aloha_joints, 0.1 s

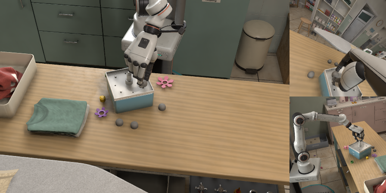R joints -24 2 109 -49 44 45, 632 176 126, 10 -2 -99, 98 -16 10, 13, tips 21 42 176, 22 89 178, 9 64 89, -15 62 79, -31 60 72. Torso joints 397. Camera 1607 500 1087, -66 -22 -72, -32 95 1
[-0.413, 0.033, 1.894, -0.850, 0.766, 0.786, 0.09, 0.021, 0.042, 0.176, 0.022, 0.089, 0.178, 0.009, 0.064, 0.089, -0.015, 0.062, 0.079, -0.031, 0.060, 0.072, 0.397]

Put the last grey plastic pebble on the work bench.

[-0.411, 0.028, 1.863, -0.828, 0.797, 0.735, 0.00, 0.022, 0.050, 0.174, 0.023, 0.081, 0.176, 0.009, 0.064, 0.089, -0.014, 0.062, 0.079, -0.031, 0.060, 0.071, 0.397]
